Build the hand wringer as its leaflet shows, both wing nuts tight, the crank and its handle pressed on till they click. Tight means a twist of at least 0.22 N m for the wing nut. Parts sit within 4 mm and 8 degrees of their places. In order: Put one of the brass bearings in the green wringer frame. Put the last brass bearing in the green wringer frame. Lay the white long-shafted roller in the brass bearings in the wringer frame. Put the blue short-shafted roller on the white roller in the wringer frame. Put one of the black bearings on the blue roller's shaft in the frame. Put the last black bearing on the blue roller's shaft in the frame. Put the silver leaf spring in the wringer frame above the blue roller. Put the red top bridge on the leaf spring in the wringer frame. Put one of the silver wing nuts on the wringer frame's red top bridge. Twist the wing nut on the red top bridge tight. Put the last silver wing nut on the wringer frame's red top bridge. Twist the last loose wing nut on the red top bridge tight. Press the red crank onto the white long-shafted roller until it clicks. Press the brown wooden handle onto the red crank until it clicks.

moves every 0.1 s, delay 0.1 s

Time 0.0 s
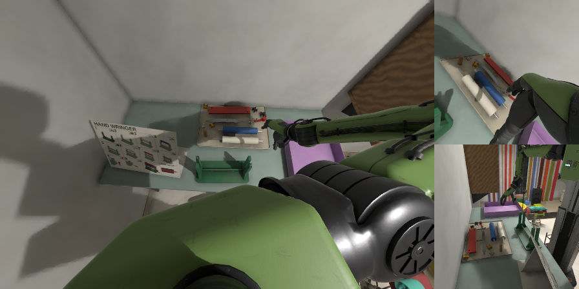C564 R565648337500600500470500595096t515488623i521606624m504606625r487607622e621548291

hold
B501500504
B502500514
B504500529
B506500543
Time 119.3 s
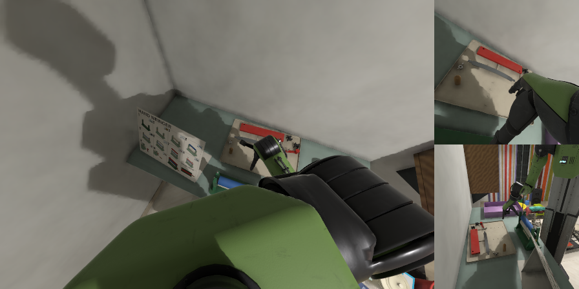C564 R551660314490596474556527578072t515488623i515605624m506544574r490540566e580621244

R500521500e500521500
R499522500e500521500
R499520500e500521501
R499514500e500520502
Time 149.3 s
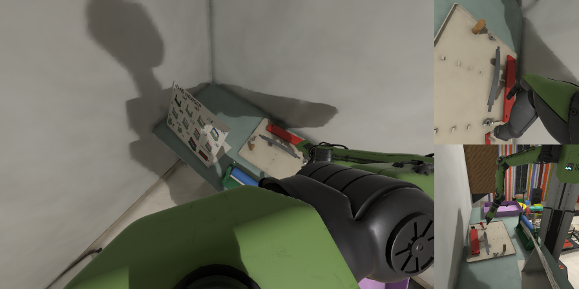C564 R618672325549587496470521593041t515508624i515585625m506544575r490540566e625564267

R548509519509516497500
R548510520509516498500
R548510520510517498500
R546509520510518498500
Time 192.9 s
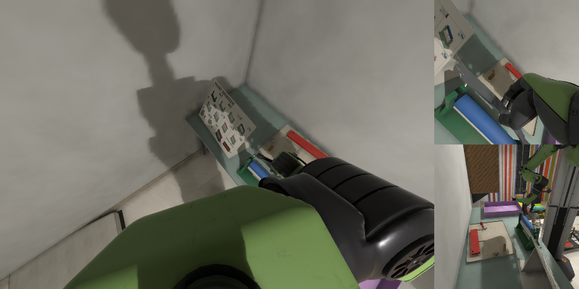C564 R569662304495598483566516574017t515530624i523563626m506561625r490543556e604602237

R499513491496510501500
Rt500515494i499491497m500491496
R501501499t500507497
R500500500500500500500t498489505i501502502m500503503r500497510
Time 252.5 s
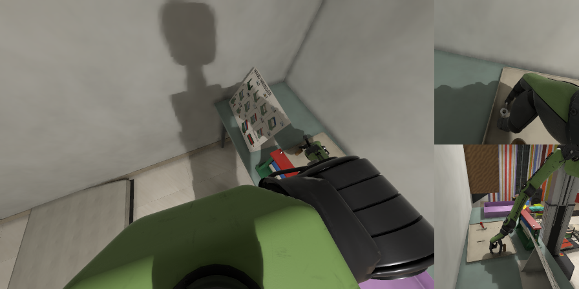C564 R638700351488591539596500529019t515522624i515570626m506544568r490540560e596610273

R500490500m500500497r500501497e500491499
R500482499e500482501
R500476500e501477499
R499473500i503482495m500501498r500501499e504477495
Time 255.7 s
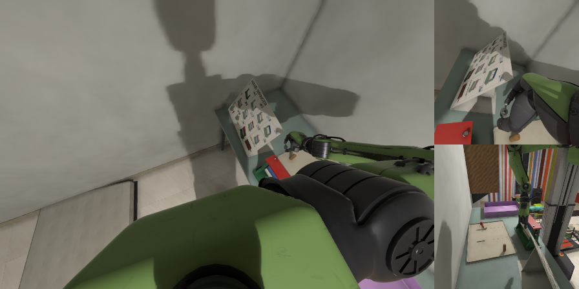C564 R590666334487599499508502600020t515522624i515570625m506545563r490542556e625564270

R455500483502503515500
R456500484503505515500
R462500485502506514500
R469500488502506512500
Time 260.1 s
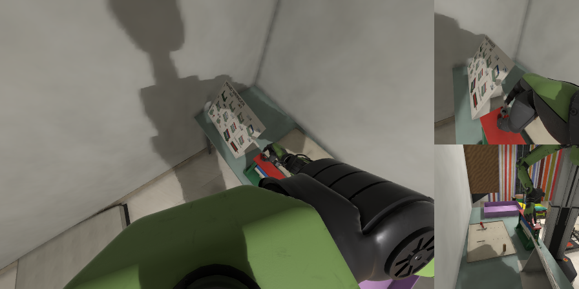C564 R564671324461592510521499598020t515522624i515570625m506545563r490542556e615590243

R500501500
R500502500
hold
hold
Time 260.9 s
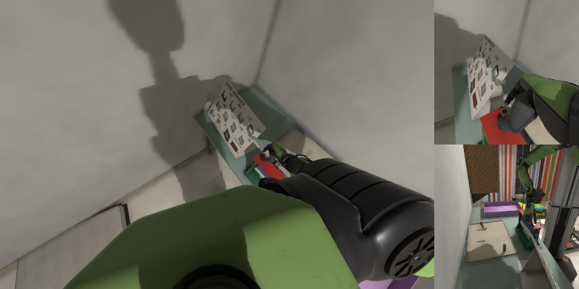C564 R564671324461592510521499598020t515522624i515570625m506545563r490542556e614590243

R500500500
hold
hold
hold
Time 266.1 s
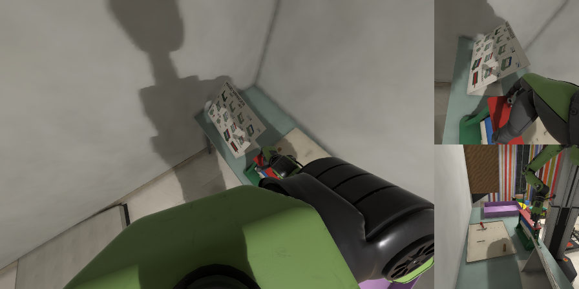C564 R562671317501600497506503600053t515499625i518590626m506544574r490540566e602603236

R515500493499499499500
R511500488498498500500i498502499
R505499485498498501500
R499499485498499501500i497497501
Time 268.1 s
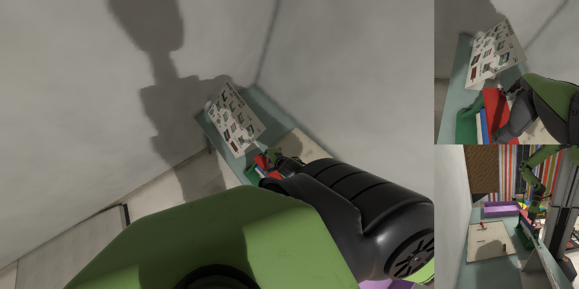C564 R567671313502600495504505600058t515499625i517601624m506544574r490540566e609596237

R493500486i497494501
R488500490499499502500i498492501
R484500495501500503500i500491502
R482500501i503491502
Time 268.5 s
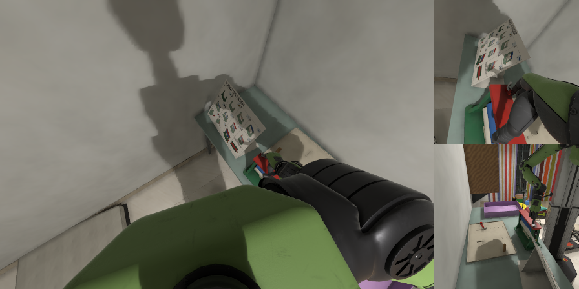C564 R564671308499600493502507600057t515499625i511598624m506544574r490540566e609594234

R482500507502500501500i504494502
R487501512502501500500
R494501515501501499500i503501500
R501501514501501498500i503504500
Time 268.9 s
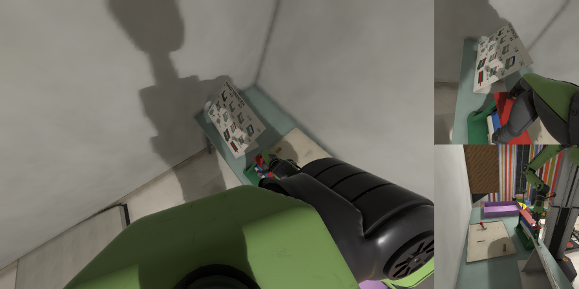C564 R559671313498600496505504600052t515499625i514588626m506544574r490540566e603602232

R508501512501501498500i502506499
R512501508500501498500i501508499
R515501503500501498500i499508499
R516500497499500498500i499507499
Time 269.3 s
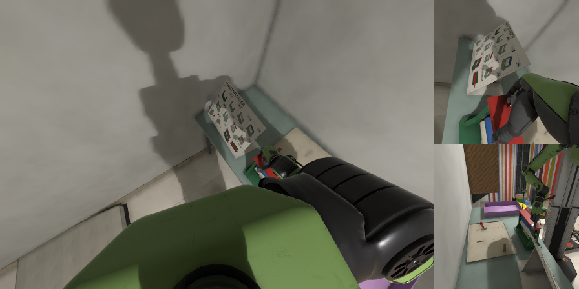C564 R562672317501600497506503600053t515499625i518591626m506544574r490540566e602603235

R514500492498499499500i498505499
R510500487498499500500i498502499
R505499485498498501500i497499500
R498499485498498502500i497496500
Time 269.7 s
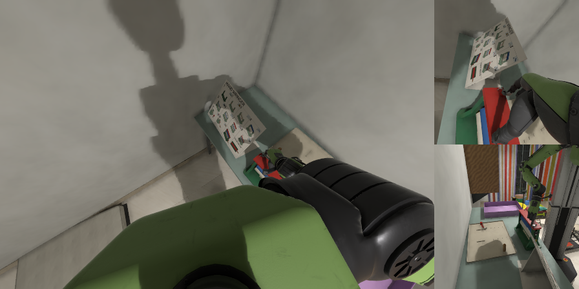C564 R567671313502600495504505600058t515499625i517601624m506544574r490540566e609596237

R492500487499499502500i497494501
R487500491500499502500i498493501
R484500496501499502500i500492502
R483500502502500502500i503492502
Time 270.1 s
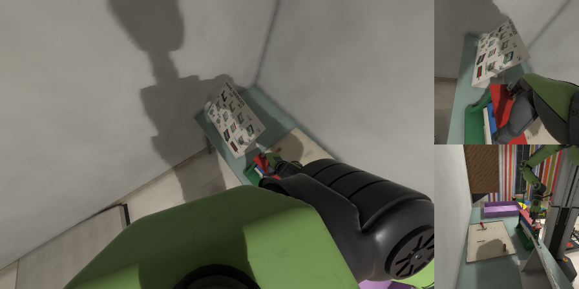C564 R564672309499600493502507600057t515499625i511598624m506544574r490540566e608595234

R483500504502500502500i504494502
Ri504499501
Ri504501500
Ri503503500
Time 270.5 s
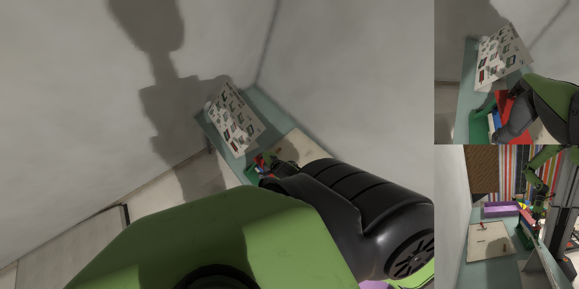C564 R560671310497600495503505600052t515499625i514589626m506544574r490540566e604600232

Ri502504499
Ri501505499
R497501500
R496501501i500505499
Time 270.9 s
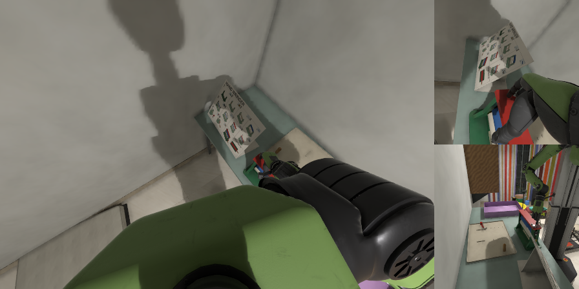C564 R559672310497600495503505600054t515499625i516591626m506544574r490540566e603600232

R496501502
R497501503i500505500
R498500504500501500500i500504500
R499500505
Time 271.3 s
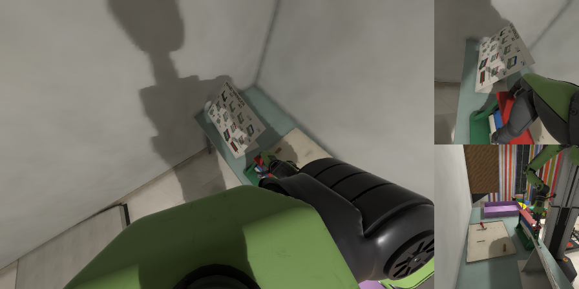C564 R558672311497600496503504600055t515499625i516594626m506544574r490540566e602602231

R499500506i500503499
R500500506500500499500
R501500506500501499500
R501500506i499506499
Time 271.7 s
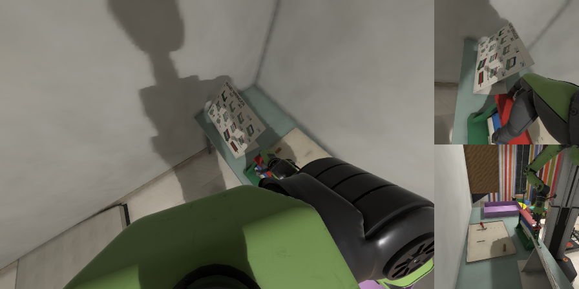C564 R558672313498600496504504600054t515499625i516593626m506544574r490540566e600604232

R502500505
R503500505500500499500
R504500505
R504501504500501499500
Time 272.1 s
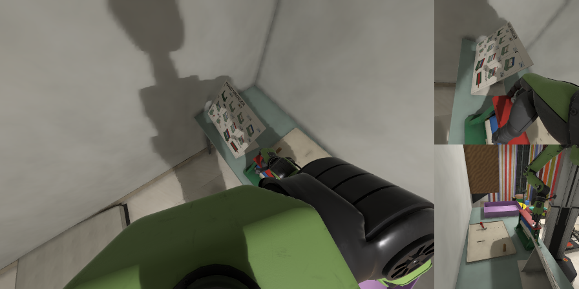C564 R559672315499600497505503600056t515499625i516595625m506544574r490540566e600605233

R505500504i499503499
R505500503500500499500
R505500502500500499500
R506500502i498502499
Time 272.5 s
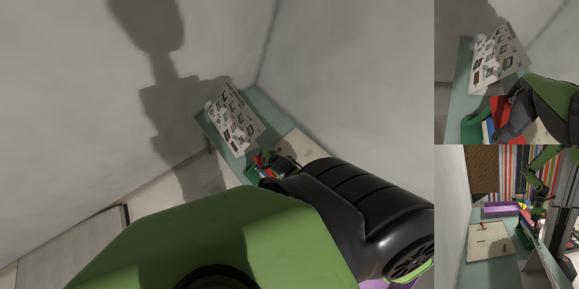C564 R561672317501600497505503600056t515499625i516596625m506544574r490540566e601604235

R506500501500501499500
R506500500i498501500
R507500500500500499500
R507500500i498500500
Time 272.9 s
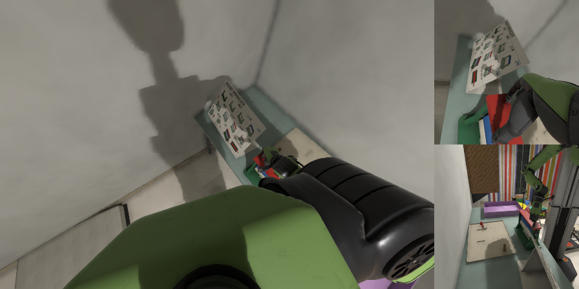C564 R563672317501600497506503600056t515499625i515596625m506544574r490540566e603602236

R506500499
R506500497i498499500
R506500496499500499500i498498500
R506501496i498497500
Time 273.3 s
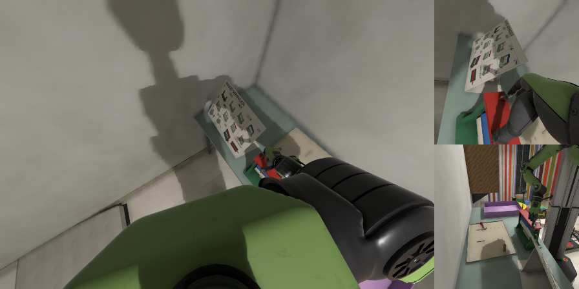C564 R565672316502600497505503600057t515499625i516598625m506544574r490540566e606599237

R506501496
R500500500500500500500i497494501
R500500502500501500500
R501500501i497493501
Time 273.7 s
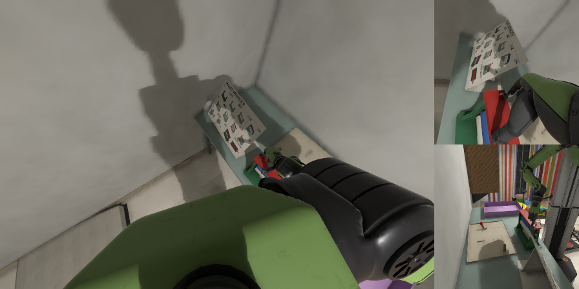C564 R565672315502600497504503600057t515499625i515598625m506544574r490540566e607598236

Ri498493501
hold
Ri498493501
R503501499i499493500
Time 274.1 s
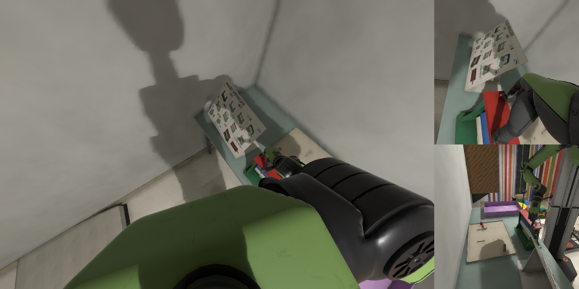C564 R565672316502600497504503600056t515499625i514596625m506544574r490540566e607599236

R503501498i499492500
R503501496
R503500496
R504500495499501499500i498491501
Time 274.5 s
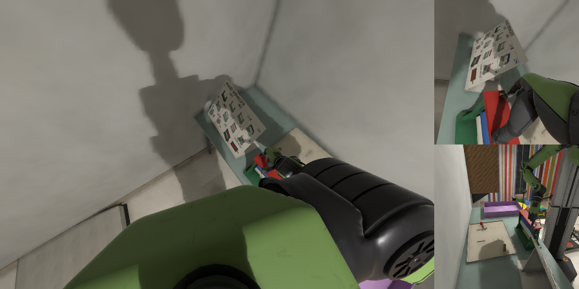C564 R566672315502600496504504600056t515499625i515597624m506544574r490540566e607598236

R504500494i498490502
R503500494499501500500i498489502
R503500494i498487502
R504500494i498485502
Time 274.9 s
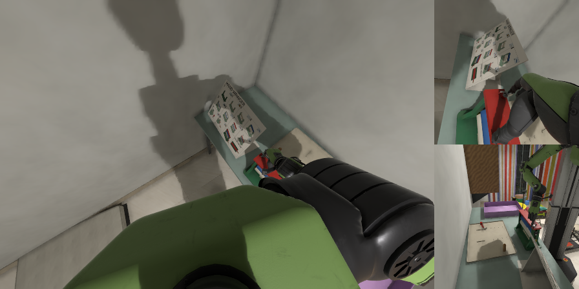C564 R566672314502600496504504600058t515499625i515600624m506544574r490540566e608597236

R504501494i498483502
R504501494499501499500i498481502
Ri498480502
Ri498479502
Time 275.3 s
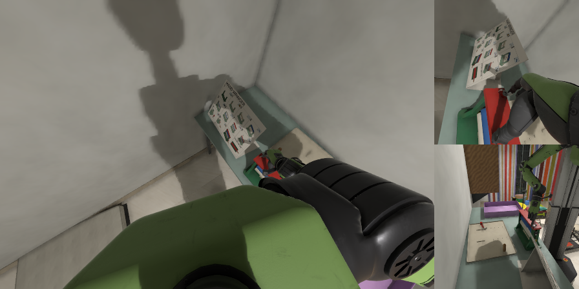C564 R566672313502600495503505600058t515499625i516601624m506544574r490540566e609596236

R503501495499502500500i498477502
Ri498476501
Ri498475501
Ri498475501
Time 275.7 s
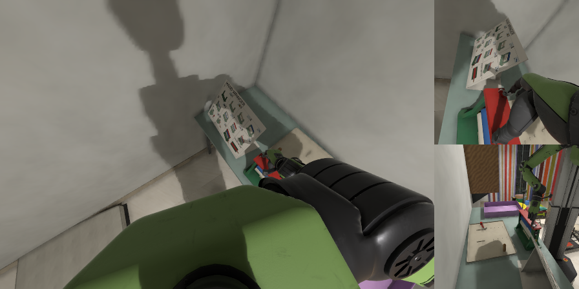C564 R566672313502600495504505600058t515499625i515600624m506544574r490540566e609596236

R503500494i498474501
R503500493i499473501
R504500492i499472501
R504500491i499471501
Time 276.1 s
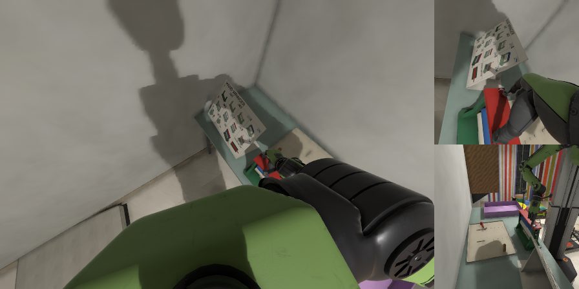C564 R566671312502600495504505600057t515499625i515599624m506544574r490540566e609596235

R503500490i499470501
R503500490499501499500i500469501
Ri500467501
Ri500466501
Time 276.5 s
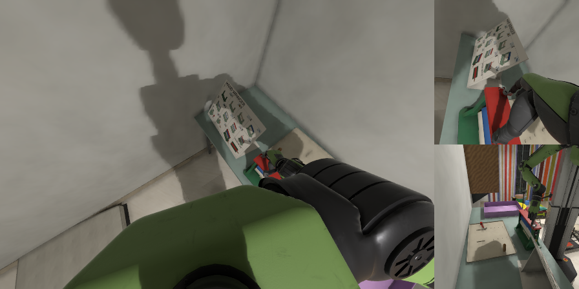C564 R566671311502600494503506600058t515499625i514601624m506544574r490540566e610595235

Ri500464500
R503501493i501463500
R504501498500502499500i501462500
R505501503501502499500
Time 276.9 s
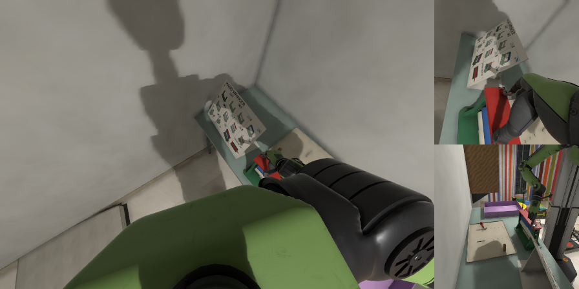C564 R566671312502600495503505600057t515499625i514599624m506544574r490540566e610595235

R505500505501502499500i501465499
R505498505501502499500
R505493502
R504487499i500478498
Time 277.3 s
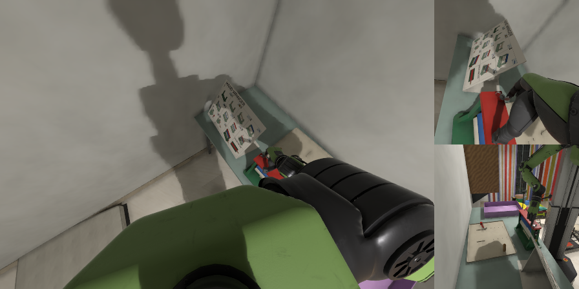C564 R567671316502600497504503600050t515499625i515584626m506544574r490540566e609596237

R503483497500501499500i500482498
R500481497i502486499
R498488500i499517501
Ri500525501
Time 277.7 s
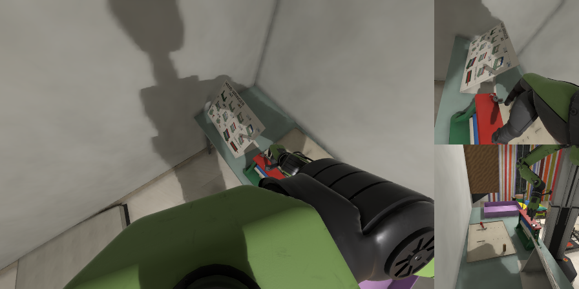C564 R568664317503600497505503600042t515499625i515568625m506544574r490540566e614590244

Ri500522500
hold
hold
R500500499
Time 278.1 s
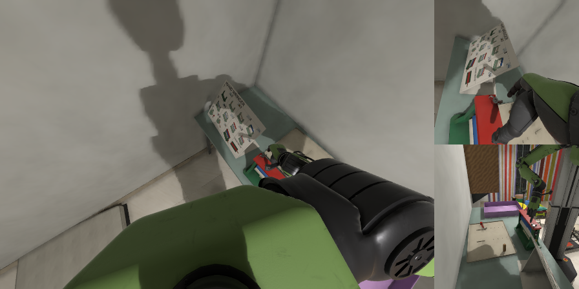C564 R568664317503600497505503600055t515499625i515593626m506544574r490540566e615590243

hold
hold
hold
hold
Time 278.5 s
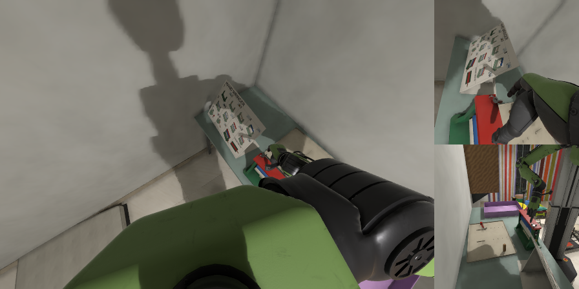C564 R568664317503600497505503600055t515499625i515594626m506544574r490540566e615590243

R502491500500499499500t500503500i500498500
R505483501500498498500t500504500i500497500m500500499r500500499
R516488503499502497500t500502500i500499500m500499500r499500500
R528499504498508496500t500504500i500496500m500500499r500500499
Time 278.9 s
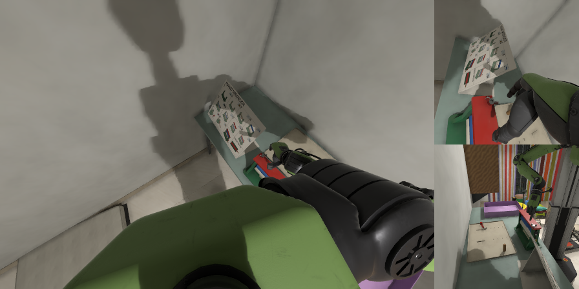C564 R570660317505600497504503600051t515502625i515591626m506544574r490540566e619584249

R537508505498516497500t500511500i500489500m500500497r500501498
R541513504500522498500t500502500i500499500m500501500r501500500
R541514504502525499500t500496500i500505500m500500502r500500501
R538513504504525500500m500500502
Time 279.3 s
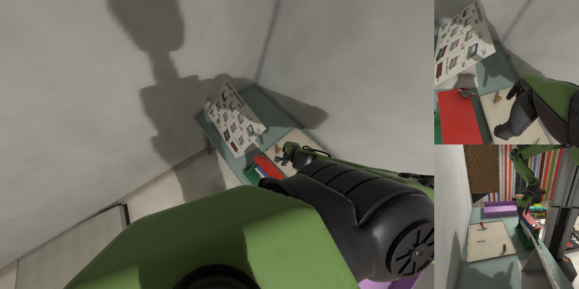C564 R586664319507600494531504595043t515508625i515587626m506544573r490540565e623575256

R536513504505525501500
R534512504506524501500
R533511504506524501500
R532511503507524501500
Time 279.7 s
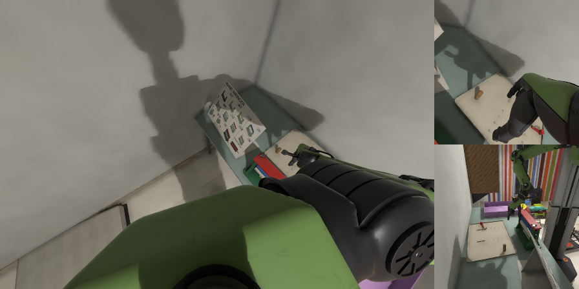C564 R602670321504600499564498577050t515503625i515592626m506544574r490540566e622577255

R531510503508524502500
R530510504509524501500
R530510503509524501500
R529509503509523501500
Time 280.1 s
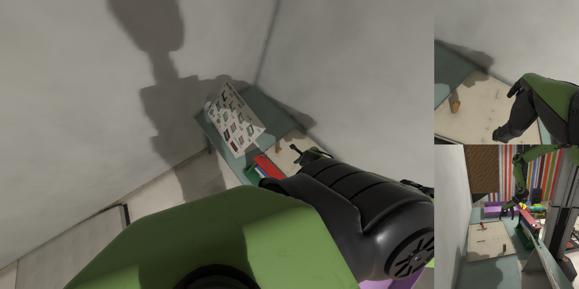C564 R616675323503599510587493548050t515502625i515592626m506544574r490540566e619583253

R528509503509523501500
R528509502510523501500
R527508502510523500500
R526509502510523500500
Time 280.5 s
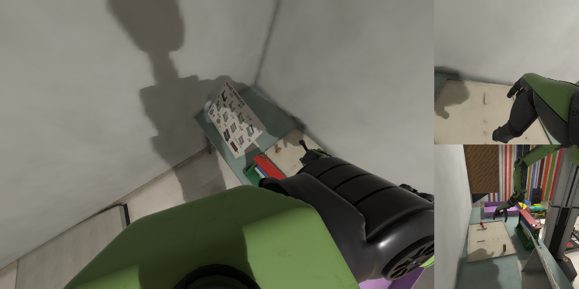C564 R628679324507597523599490513050t515502625i515592626m506544574r490540566e615590252

R526509502510523500500
R526508502510523499500
R524508502510523499500
R522508502509521499500
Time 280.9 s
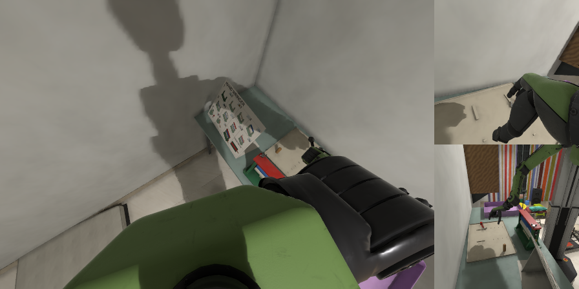C564 R640684325517592534597491476050t515502625i515592626m506544574r490540566e610598255

R513504501506513499500
hold
hold
hold
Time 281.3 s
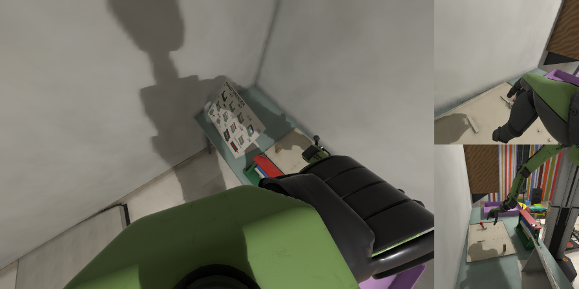C564 R645685326523590537592493461050t515502625i515592626m506544574r490540566e607602258

R500500500
hold
B503500496
B512500485
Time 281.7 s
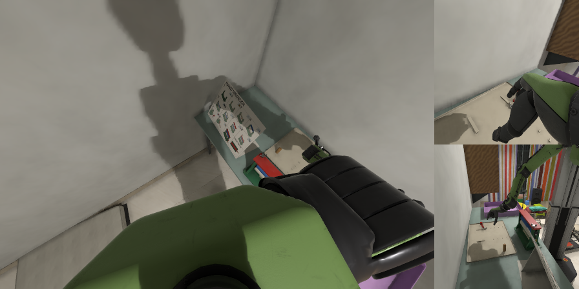C564 R645685326523590537592493461050t515502625i515592626m506544574r490540566e607602258

B524499470
R500500501 B535499454
R500501502 B544498442
R500501502 B551497434
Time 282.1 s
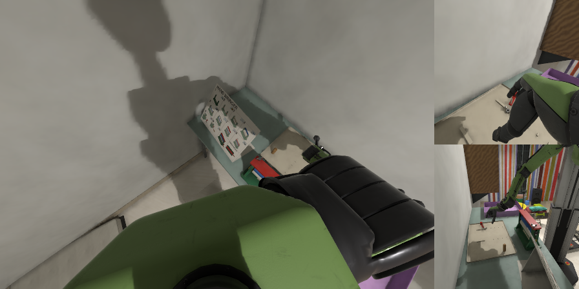C564 R645685326523590538592492461050t515502625i515592626m506544574r490540566e607602259

R501501500500501500500 B554496430
B554496431
B551497437
B544497445
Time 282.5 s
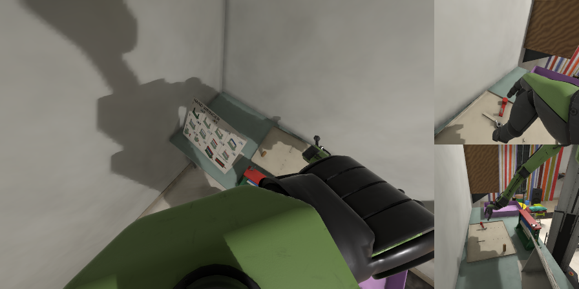C564 R646685325524590537591492460050t515502625i515592626m506544574r490540566e607602258

B535498455
R500499498 B524499471
R500499498 B512499487
R499499499
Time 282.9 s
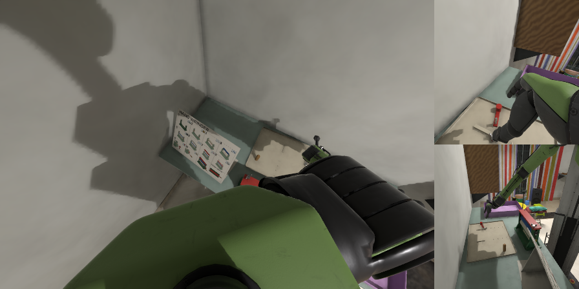C564 R645686325524590537591492460050t515502625i515592626m506544574r490540566e607602257

hold
hold
hold
hold
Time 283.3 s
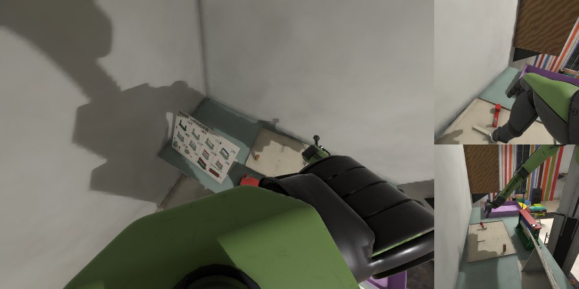C564 R645685326524590537591493460050t515502625i515592626m506544574r490540566e607602259

R500501500
R500506499e500506500
R500513499e500514500
R499521500e499521501
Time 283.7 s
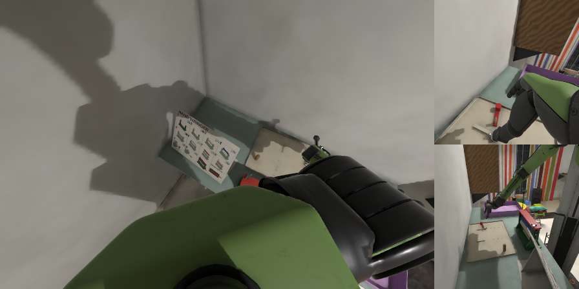C564 R645686326524590537591493460050t515502625i515592626m506544574r490540566e607601259

R499526501e497524501
R499527501e497525501
R500524500e498523501
R500522500e500522500
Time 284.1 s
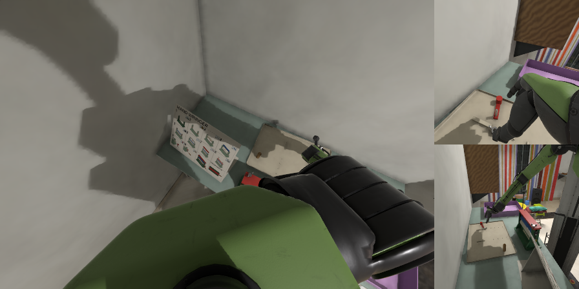C564 R645687326523590537591493460050t515502625i515592626m506544574r490540566e606602259

R500520500e501520500
R499514500e503516499
R499506500
hold
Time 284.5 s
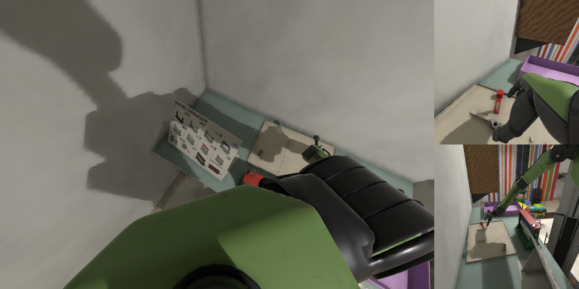C564 R645685326524590537591492460050t515502625i515592626m506544574r490540566e607602258

hold
R499500501t500507500i500494500
R499501502t500511500i500490500
R500502503499499500500t500510500i500491500
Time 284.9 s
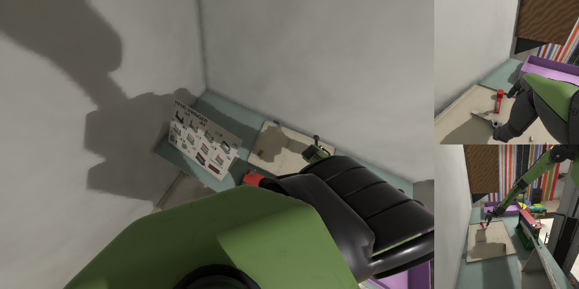C564 R645685326524590537591493460045t515506625i515588626m506544574r490540566e607602259

R500503503499499501500t500510500i500491500
R499506502t500509500i500489500
R499508502500500502500t500509500i500489500
R501510503499500502500t500502500
